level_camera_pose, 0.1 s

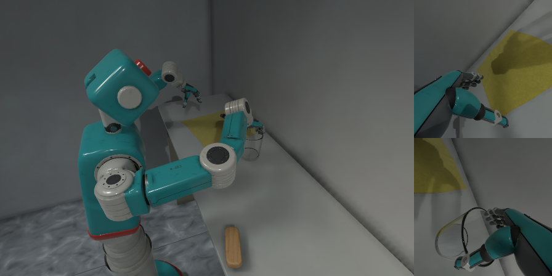R 136 443 663, 5 100 5, 72 -7 69, 63, tips 12 -12 79, 14 73 79, 2 72 83, -9 70 80, -19 67 69. L -72 410 865, 0 100 0, -81 0 -59, 63, tips 10 8 81, 14 -69 82, 3 -70 83, -8 -70 80, -19 -69 68. Camera 546, -2 56 83, 100 3 0
R534611416505600505572493569063t500500500i500500500m500500500r500500500l500500500 L482602466500600500419500441063t500500500i500500500m500500500r500500500l500500500

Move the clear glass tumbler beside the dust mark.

R536606406506600504578493563059t497514503i499484504m501486501r502491502
